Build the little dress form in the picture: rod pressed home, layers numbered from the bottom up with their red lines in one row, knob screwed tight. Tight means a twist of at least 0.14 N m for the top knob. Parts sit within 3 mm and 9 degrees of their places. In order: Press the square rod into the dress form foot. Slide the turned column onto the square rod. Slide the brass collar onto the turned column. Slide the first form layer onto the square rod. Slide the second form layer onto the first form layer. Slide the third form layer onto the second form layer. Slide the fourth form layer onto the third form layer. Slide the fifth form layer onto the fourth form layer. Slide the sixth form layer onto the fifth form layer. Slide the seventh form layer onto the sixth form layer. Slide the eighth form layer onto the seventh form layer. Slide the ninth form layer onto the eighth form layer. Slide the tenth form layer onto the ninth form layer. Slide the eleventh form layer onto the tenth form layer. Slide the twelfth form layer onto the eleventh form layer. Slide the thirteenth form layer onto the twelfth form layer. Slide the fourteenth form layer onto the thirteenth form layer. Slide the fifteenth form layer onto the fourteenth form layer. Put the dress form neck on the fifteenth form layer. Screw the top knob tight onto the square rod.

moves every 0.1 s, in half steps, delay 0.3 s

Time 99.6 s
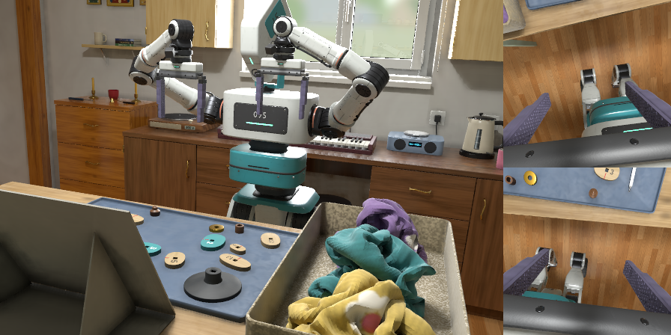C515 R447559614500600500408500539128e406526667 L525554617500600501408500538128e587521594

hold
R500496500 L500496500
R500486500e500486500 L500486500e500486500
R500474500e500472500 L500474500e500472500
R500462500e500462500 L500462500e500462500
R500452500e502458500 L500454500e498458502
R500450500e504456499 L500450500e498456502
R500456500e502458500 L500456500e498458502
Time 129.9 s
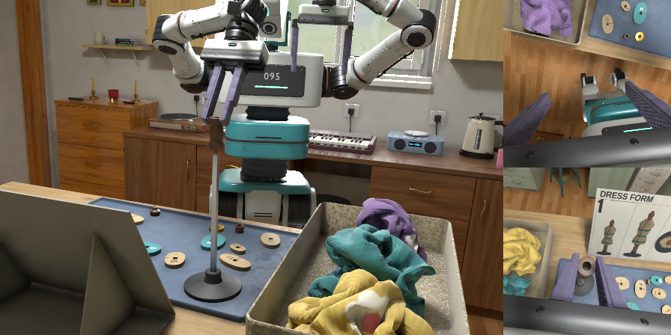C515 R483537473479582446407500537028e448496564 L547517579500600501400500497128e613485584

R500512500
R500512500
R500510500
R500510502
R500510502
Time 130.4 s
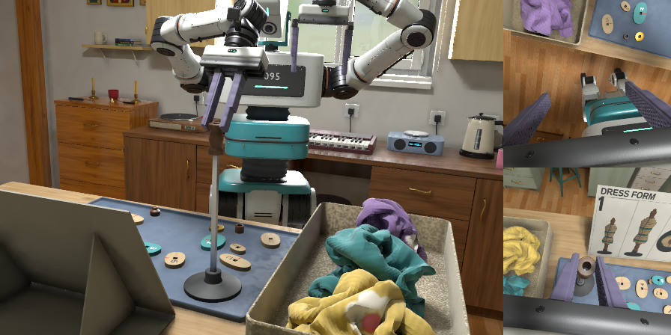C515 R483540473479582446407500537028e447497563 L547517579500600501400500497128e613485584

R500510500
R500512500502500500500
R500512500
R500512500
R498512500
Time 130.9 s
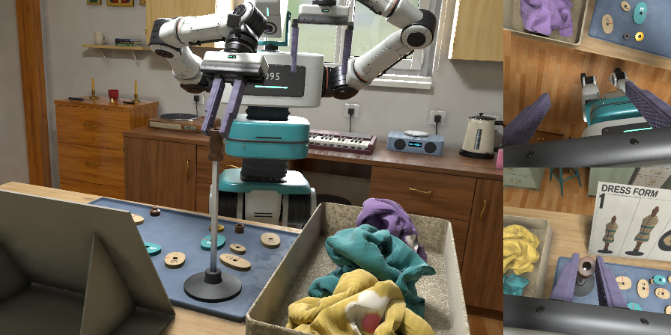C515 R483543473479582447407500537028e446498563 L547517579500600501400500497128e613485584

R500512500
R500510500
R500506500
hold
hold
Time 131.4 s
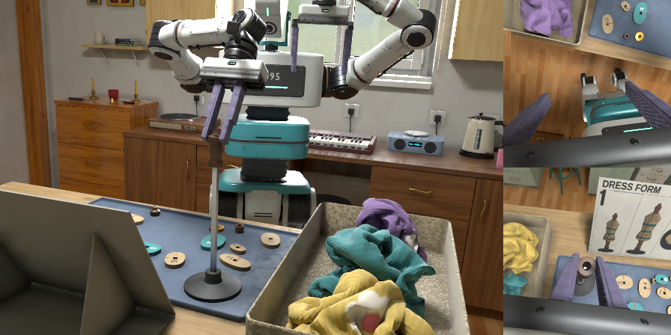C515 R483547473479582447407500537028e446499562 L547517579500600501400500497128e613485584

R500502500
R500508500
R500514500
R500520500
R500528500
R502536502
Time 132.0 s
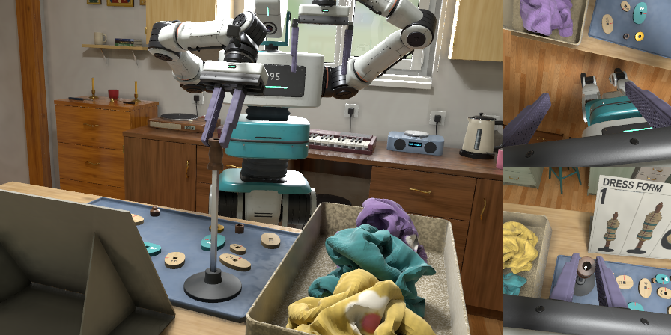C515 R483548473479582447407500537028e445500562 L547517579500600501400500497128e613485584

R502542502
R500548502
R502554502
R502558500
R500560500
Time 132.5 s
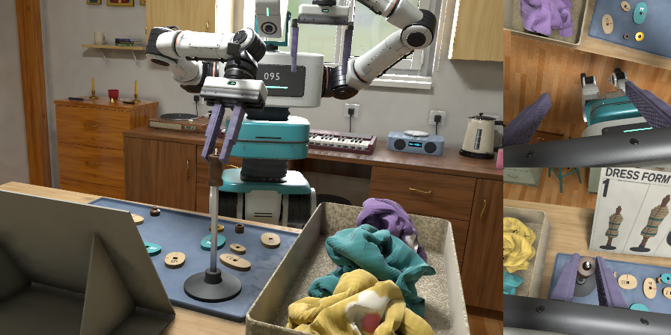C515 R484557473479582447407500537028e444503561 L547517579500600501400500497128e613485584

R500558502
R500556502
R500556502
R500556502
R500552502
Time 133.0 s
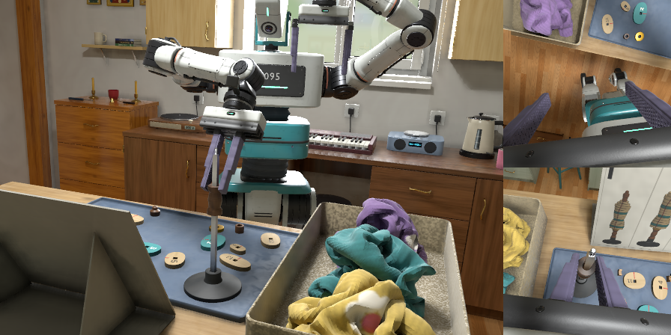C515 R484573473479582447407500537028e443510560 L547517579500600501400500497128e613485584

R498548502
R498544502
R498542502
R500542502
R500538502e504512499
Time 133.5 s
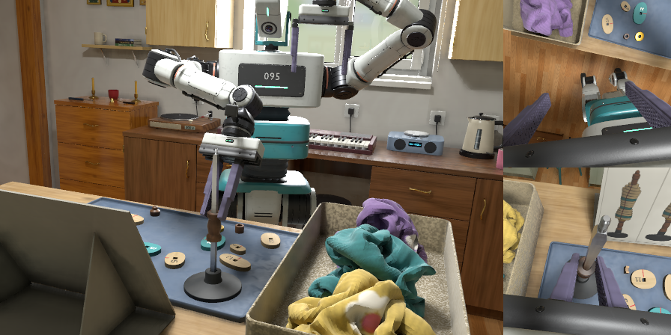C515 R484587473479582447407500537028e443517558 L547517579500600501400500497128e613485584

R500534502
R497530504
R497530504
R497526504
R497522504
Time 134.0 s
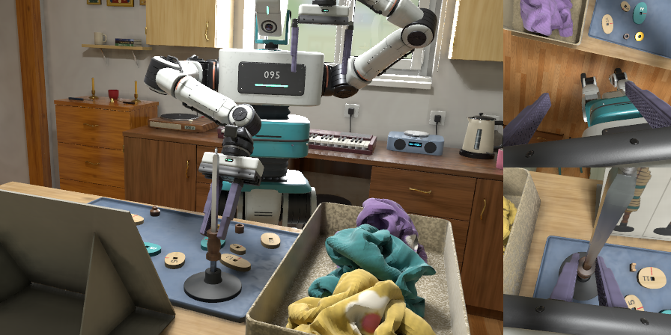C515 R484597473479582446407500537028e444522558 L547517579500600501400500498128e614484583

R497516504
R497512504
hold
hold
hold
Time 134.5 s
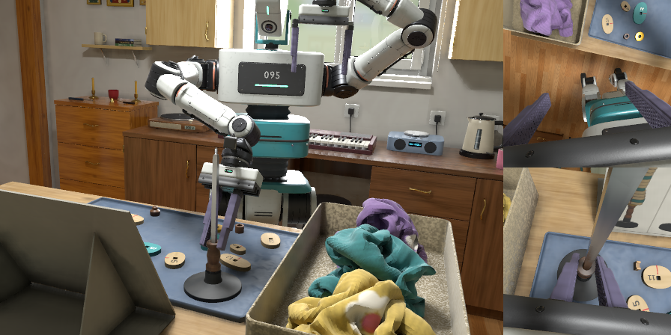C515 R484603473479582446407500537028e445525558 L547517579500600501400500497128e614484583

R498504502
R500506500500500500518
hold
hold
hold
R500498500
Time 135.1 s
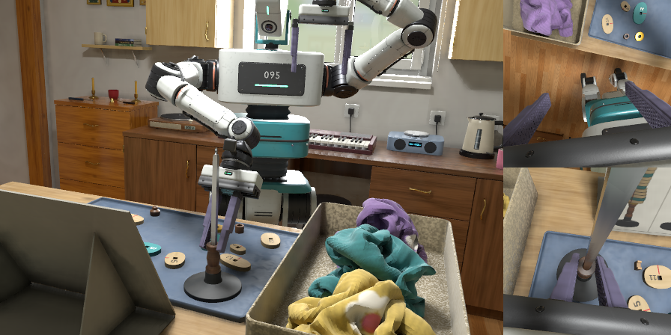C515 R483604473479582446407500537031e445526558 L547517579500600501400500497128e614484583

R501498504
R504496511500500500506
R509492522
R511490530500500500506
R513490532
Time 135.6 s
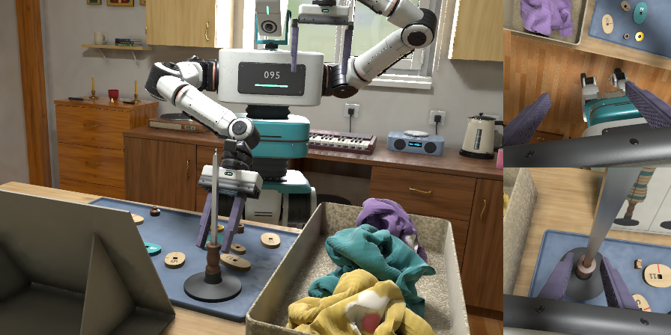C515 R484604474479582447407500537052e445526558 L547517579500600501400500497128e614484583

R513490532
R510492526
R506496515
R503500507
hold
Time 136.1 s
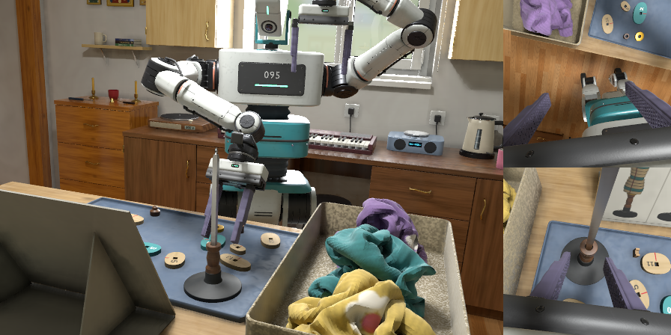C515 R487601482479582446407501537058e442523558 L547517579500600501400500497128e614484583

hold
hold
R499500508500502500500
R499502518500504500500
R497502532500506500500
R495504546500508500500
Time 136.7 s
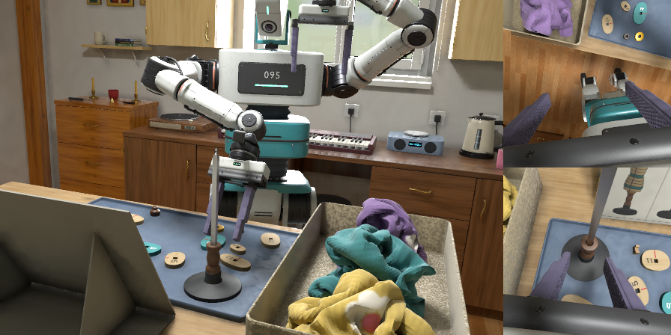C515 R488601484479582447407500537058e442522558 L547517579500600501400500497128e614484583

R492506562500512500500
R491508573502514500500
R488510587502516500500
R487512597500520500500
R486512603500520500500
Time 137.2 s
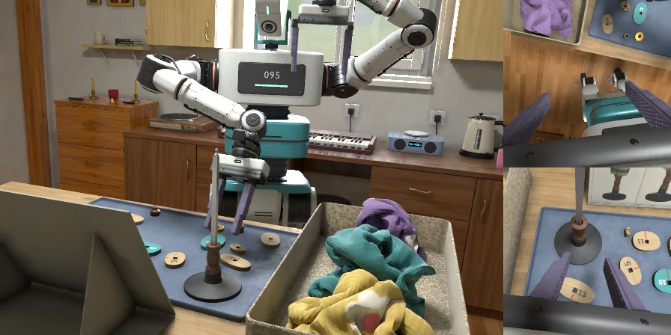C515 R486602497475582448410501544058e439521559 L547517579500600501400500497128e614484583

R485512607502520502500e500500500
R484512605502520502500
R486514601502520500500
R487518595502520500500
R488520591502518500500
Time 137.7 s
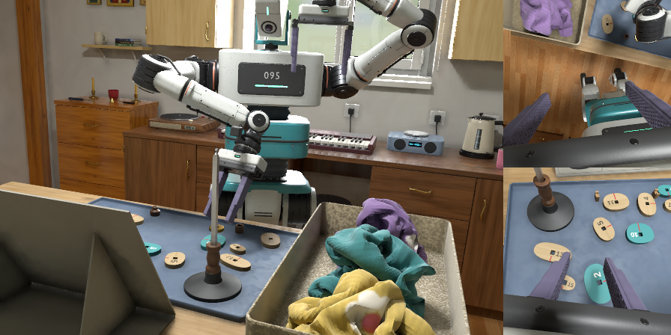C515 R483605524467582453419501559058e436521559 L547517579500600501400500497128e614485584

R489528585502516500500
R491538573502514502500
R492546553502508502500
R495548534502504500500
R500544516
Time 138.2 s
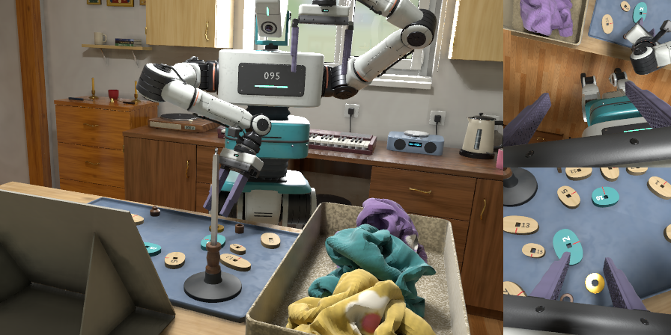C515 R479611549460582459430501571058e439527559 L547517579500600501400500497128e613485584

R501538504500502500500
R500528500
R500520502
R500510500
hold
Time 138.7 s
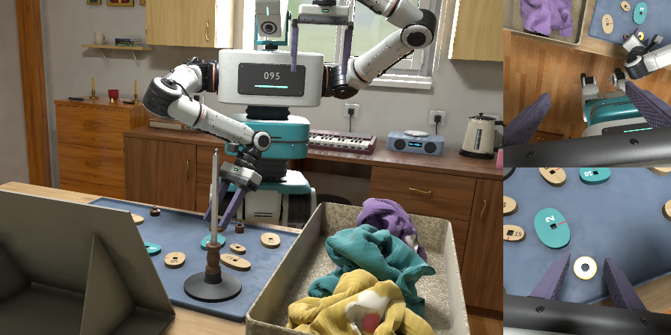C515 R479623555458582461433500574058e443536558 L547517579500600501400500497128e613485584

hold
R500500500500500500477
hold
hold
hold
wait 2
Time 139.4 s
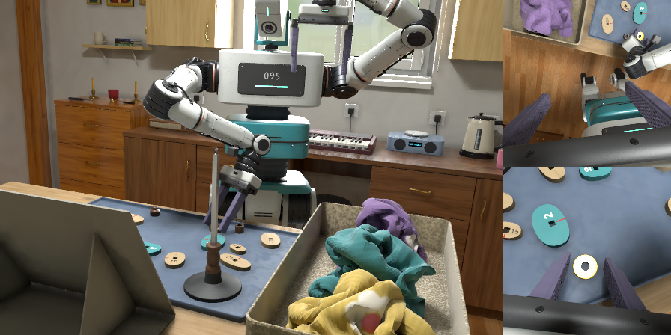C515 R478625555458582461433500574058e443537559 L547517579500600501400500497128e613485584

hold
R500500500500500500495
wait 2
R500494500
R500486500
R500472498
R501460496500498500500
R500446486
R502436472500496500500
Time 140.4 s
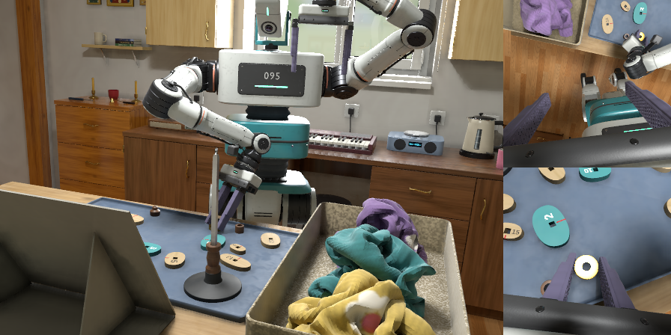C515 R478623555458582461433500574038e443537559 L547517579500600501400500497128e613485584

R503432458500492500500
R502428448500488500500
R503426440500488500500
R506424438500488502500
R506426436500488502500
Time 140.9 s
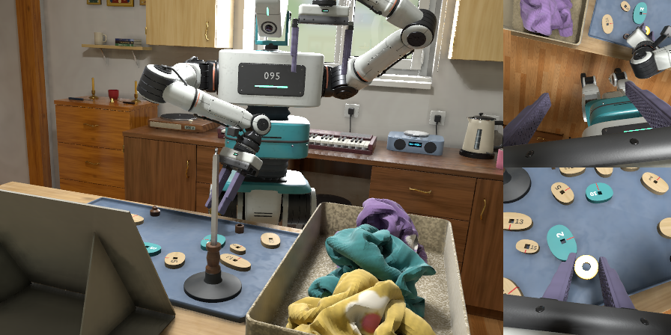C515 R479608549460582460430501571038e439526559 L547517579500600501400500497128e613485584

R504426436500488500500
R502426438498488500500
R502426438498488500500
R504426436500486500500
R506424434500486500500
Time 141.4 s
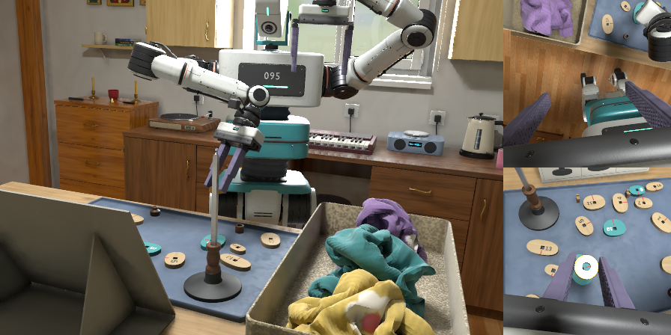C515 R480588532464582456422500562038e432512562 L547517579500600501400500497128e613485584

R504424436498488500500
R504426436498488500500
R502430436498488500500
R502434436498488502500
R504436434498488500500
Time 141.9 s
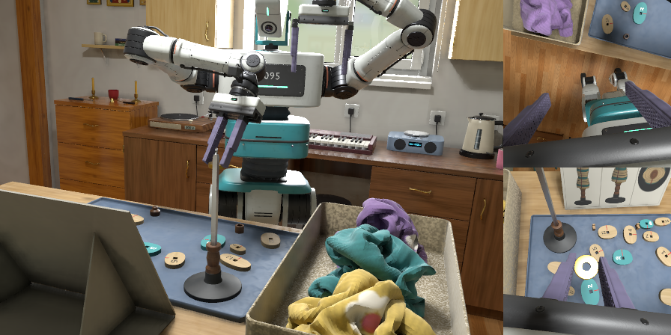C515 R481567515470582452415500552038e429503565 L547517579500600501400500497128e613485584

R505442432498490500500
R505450428498490500500
R505460426498490500500
R505478428
R507494430498496502500
